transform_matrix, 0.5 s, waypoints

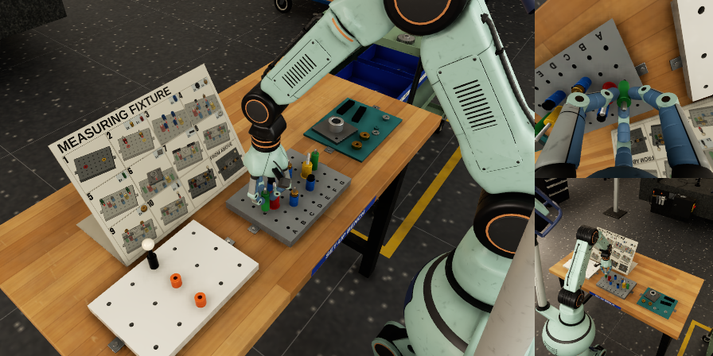R 431 79 925, 0 0 -100, 83 56 0, 15, tips 0 -16 145, 14 7 146, -13 7 146. Base. Camera 4 610 1619, 45 -57 -69, -78 -63 1
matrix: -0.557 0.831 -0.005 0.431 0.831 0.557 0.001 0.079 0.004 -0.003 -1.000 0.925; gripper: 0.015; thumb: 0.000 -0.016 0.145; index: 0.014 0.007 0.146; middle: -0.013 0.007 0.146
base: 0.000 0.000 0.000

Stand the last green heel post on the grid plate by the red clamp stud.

matrix: -0.556 0.831 -0.004 0.431 0.831 0.556 0.000 0.080 0.003 -0.004 -1.000 0.920; gripper: 0.000; thumb: 0.000 -0.009 0.142; index: 0.004 0.002 0.141; middle: -0.003 0.002 0.141
